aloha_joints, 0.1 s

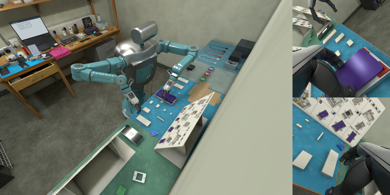R joints 9 107 12 136 72 -58 60, 473 -325 96, 0 0 -100, 100 0 0, 75, tips 15 2 124, 21 91 125, 4 92 125. L joints 109 27 -94 107 90 -49 2, 488 -25 42, 0 -1 -100, -20 98 -1, 59, tips 16 -11 125, 21 -84 126, 4 -87 125. Torso joints 146. Base. Camera 999 -622 846, -54 41 -73, 63 78 -2
[1.910, 0.467, -1.644, 1.868, 1.567, -0.855, 0.042, 0.61, 0.016, -0.011, 0.125, 0.021, -0.084, 0.126, 0.004, -0.087, 0.125, 0.150, 1.867, 0.212, 2.380, 1.264, -1.012, 1.042, 0.78, 0.015, 0.002, 0.124, 0.021, 0.091, 0.125, 0.004, 0.092, 0.125, 0.146, 0.000, 0.000, 0.000]

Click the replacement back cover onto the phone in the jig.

[1.909, 0.466, -1.643, 1.863, 1.569, -0.856, 0.038, 0.46, 0.016, -0.016, 0.124, 0.021, -0.083, 0.126, 0.004, -0.084, 0.125, 0.150, 1.867, 0.212, 2.380, 1.264, -1.011, 1.042, 0.78, 0.015, 0.002, 0.124, 0.021, 0.092, 0.125, 0.004, 0.091, 0.125, 0.146, 0.000, 0.000, 0.000]
